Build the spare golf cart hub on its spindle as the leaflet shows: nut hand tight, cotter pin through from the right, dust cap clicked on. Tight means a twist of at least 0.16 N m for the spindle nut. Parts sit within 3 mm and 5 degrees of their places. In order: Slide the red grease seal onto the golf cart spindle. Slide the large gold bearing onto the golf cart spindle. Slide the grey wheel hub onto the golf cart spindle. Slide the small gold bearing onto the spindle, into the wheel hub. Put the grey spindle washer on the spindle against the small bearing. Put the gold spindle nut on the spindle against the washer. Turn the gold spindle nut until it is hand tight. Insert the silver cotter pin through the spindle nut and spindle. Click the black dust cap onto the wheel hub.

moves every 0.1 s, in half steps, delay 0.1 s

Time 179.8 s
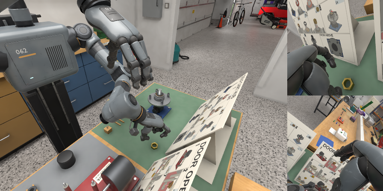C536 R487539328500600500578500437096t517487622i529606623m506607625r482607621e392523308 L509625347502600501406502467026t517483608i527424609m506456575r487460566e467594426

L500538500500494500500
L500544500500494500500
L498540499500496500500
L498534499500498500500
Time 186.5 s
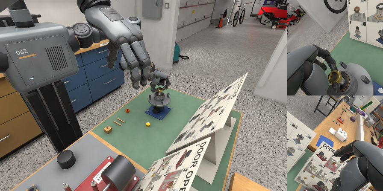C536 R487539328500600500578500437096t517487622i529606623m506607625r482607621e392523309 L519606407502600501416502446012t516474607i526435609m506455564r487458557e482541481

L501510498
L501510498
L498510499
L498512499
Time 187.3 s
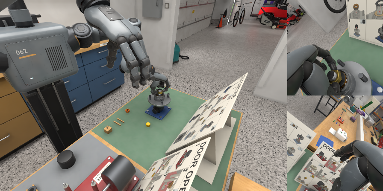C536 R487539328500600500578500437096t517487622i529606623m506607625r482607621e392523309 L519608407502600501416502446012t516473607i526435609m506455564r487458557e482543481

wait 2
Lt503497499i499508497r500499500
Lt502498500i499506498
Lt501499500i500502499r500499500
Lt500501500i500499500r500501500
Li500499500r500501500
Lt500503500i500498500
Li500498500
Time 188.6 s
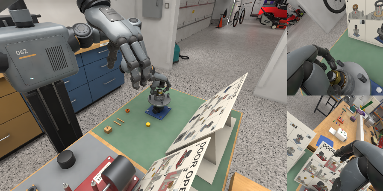C536 R487539327500600500578500437096t517487622i529606623m506607625r482607621e392523308 L519608407502600501416502446022t516480608i526427609m506455566r487459558e482543481

Li500499500m500500506r500501505
Lr500500504
hold
Lm500500503
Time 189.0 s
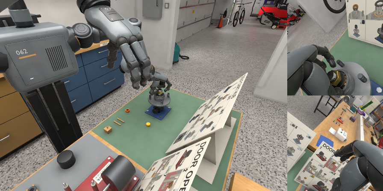C536 R487539327500600500578500437096t517487622i529606623m506607625r482607621e392523309 L519608407502600501416502446028t517484608i527423609m506456573r487460566e482543481

hold
hold
L498494499t500506506i500495506m500499502
L497488497t500511512i500489513
L490490494t500513515i501487515m500499500
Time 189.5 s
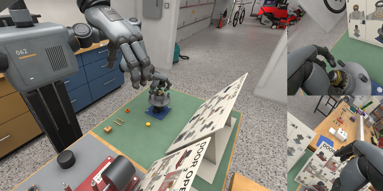C536 R487539328500600500578500437096t517487622i529606624m506607625r482607621e392523309 L518607407502600501416502446032t517487611i527420612m506456576r487460566e482542481

L480494490t500508510m500500499
L477496482
L478498474
L479500472t500501500
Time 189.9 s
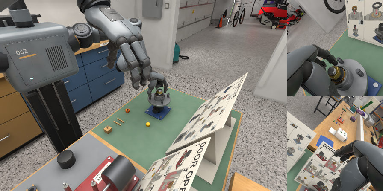C536 R487539328500600500578500437096t517487622i529606623m506607625r482607621e392523309 L514606403502600501416502446048t516497623i528409625m506456575r487460566e484544479

L480500475t500502500
L476500480
L471500487
L469498497i500504500
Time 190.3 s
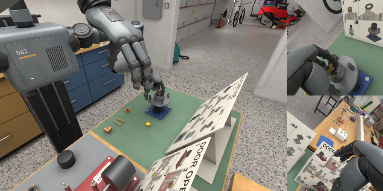C536 R487539327500600500578500437096t517487622i529606623m506607625r482607621e392523309 L510606398502600501416503446051t516498623i528405625m506456575r487460566e485546475

L469500507
L473500520i500504500
L481500531
R502498505 L493502536
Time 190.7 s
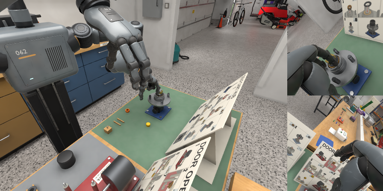C536 R487539327500600500578500437096t517487622i529606623m506607625r482607621e392523308 L504606399503600501415503447048t516499623i527412625m506456575r487460566e485546475

L502502533i500497500
L513502528i500494500
R500502500 L523502524i501493500
R501502498 L529502513i501491500
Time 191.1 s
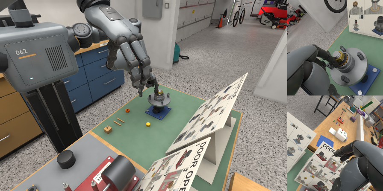C536 R487539328500600500578500437096t517487622i529606623m506607625r482607621e392523309 L504606406503600501416503446046t516499623i527415625m506456575r487460566e482543481

L535502503i501490499
L533500492i501492499
L528500483
R499500497 L518500477500502500500e510502480
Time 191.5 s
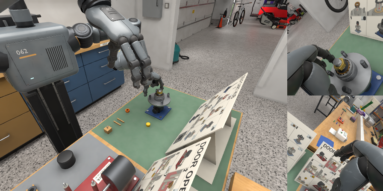C536 R487539328500600500578500437096t517487622i529606623m506607625r482607621e392523309 L511606406502600501416502446052t516499623i528404625m506456575r487460566e482543482

L509500471i500501500
L499498474i500504500
L490500477
L482500480i499506501
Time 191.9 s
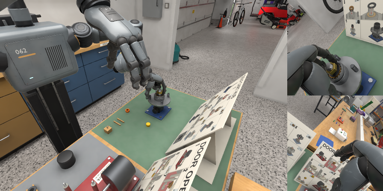C536 R487539327500600500578500437096t517487622i529606623m506607625r482607621e392522308 L512606401502600501416502446052t516499623i528403624m506456575r487460566e484544477

L473498485i499507501
L469498497i499507501
L467500507i499508501
L473500520
